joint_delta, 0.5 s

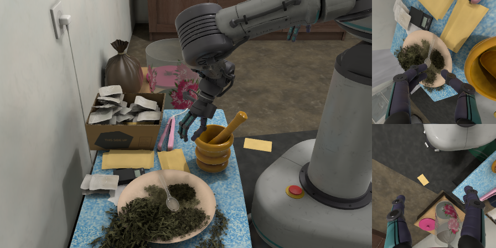R joints 136 13 11 129 -65 -18 -27, 260 -171 283, 0 0 -100, 0 100 0, 83, tips 0 -50 96, 8 49 97, -8 49 97. L joints 68 47 63 102 47 77 -26, 280 273 136, 8 45 -89, -16 -87 -46, 20, tips 0 16 96, 8 -15 97, -8 -15 97. Torso joints 6. Camera -193 777 643, 57 -60 -56, -72 -69 0

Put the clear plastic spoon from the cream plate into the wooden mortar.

R502502501501501497498500 L447493440446312457503499t500500500i500500500m500500500 T499
